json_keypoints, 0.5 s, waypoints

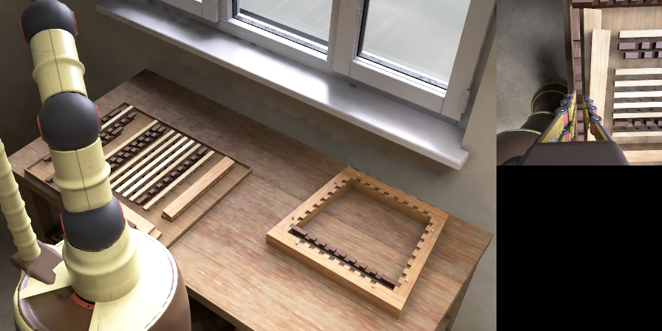R 282 352 71, 0 1 -100, 100 -1 0, 13. Base. Camera -485 -761 1388, 59 43 -68, 58 -81 0
{"arm": {"points": [281.9, 351.0, 191.5, 265.8, 352.0, 71.4, 299.1, 351.6, 71.6]}, "base": [0.0, 0.0, 0.000]}

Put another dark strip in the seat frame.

{"arm": {"points": [282.7, 350.1, 204.9, 268.6, 350.8, 84.9, 297.4, 350.5, 84.9]}, "base": [0.0, -0.1, 0.000]}
